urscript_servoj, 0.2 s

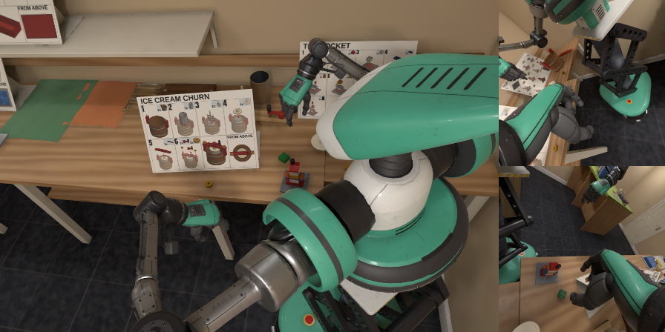R joints 47 33 -28 105 85 -100 -45, 431 -110 254, 0 0 -100, -10 99 0, 31, tips 15 15 124, 15 79 126, 6 43 74, -10 40 66, -21 39 60. L joints 48 104 -54 124 131 -75 -92, 275 316 222, 0 0 -100, 26 97 0, 29, tips 15 -16 124, 15 -77 125, 6 -43 74, -10 -40 66, -22 -39 59. Torso joints 304. Base. Camera -188 397 1076, 54 -27 -79, -58 -81 -12
servoj([0.8238, 0.5796, -0.4879, 1.8281, 1.4863, -1.7484, -0.7856]) # right
rq_move(171) # right
set_thumb([0.015, 0.015, 0.124]) # right
set_index([0.015, 0.079, 0.126]) # right
set_middle([0.006, 0.043, 0.074]) # right
set_ring([-0.010, 0.040, 0.066]) # right
set_little([-0.021, 0.039, 0.060]) # right
servoj([0.8371, 1.8086, -0.9494, 2.1562, 2.2926, -1.3048, -1.6073]) # left
rq_move(177) # left
set_thumb([0.015, -0.016, 0.124]) # left
set_index([0.015, -0.077, 0.125]) # left
set_middle([0.006, -0.043, 0.074]) # left
set_ring([-0.010, -0.040, 0.066]) # left
set_little([-0.022, -0.039, 0.059]) # left
set_torso([0.304])
set_base([0.000, 0.000, 0.0000])

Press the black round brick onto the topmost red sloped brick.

halt
